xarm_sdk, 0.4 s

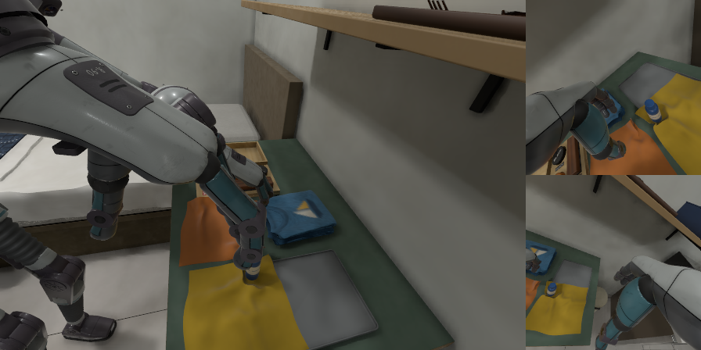R 665 -196 394, 0 -1 -100, 100 0 0, 119, tips 21 -14 152, 30 130 154, 6 130 155. L 701 99 155, -2 1 -100, -99 -16 1, 67, tips 22 -14 153, 34 -101 154, 9 -102 155. Base. Camera 748 -351 590, 0 81 -59, 99 6 8
right.set_servo_cartesian([665.5, -195.6, 394.3, 179.9, 0.3, 90.0])
right.set_gripper_position(850)
right.move_thumb(21.3, -13.5, 151.9)
right.move_index(29.9, 129.6, 153.6)
right.move_middle(5.7, 130.3, 154.5)
left.set_servo_cartesian([701.4, 98.9, 155.3, 179.2, 0.9, -80.8])
left.set_gripper_position(476)
left.move_thumb(21.9, -14.2, 153.1)
left.move_index(33.8, -100.8, 154.4)
left.move_middle(9.2, -101.5, 154.6)
base.move(0.0, 0.0, 0.0)

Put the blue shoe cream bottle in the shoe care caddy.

right.set_servo_cartesian([665.4, -195.6, 394.2, 179.9, 0.2, 90.0])
right.move_thumb(21.3, -13.4, 152.0)
right.move_index(30.0, 129.5, 153.6)
left.set_servo_cartesian([750.7, 9.7, 147.5, 179.6, 0.6, -85.0])
left.set_gripper_position(479)
left.move_thumb(21.9, -14.3, 153.1)
left.move_index(33.8, -101.0, 154.4)
left.move_middle(9.2, -101.6, 154.6)
base.move(0.2, -0.1, 0.0)
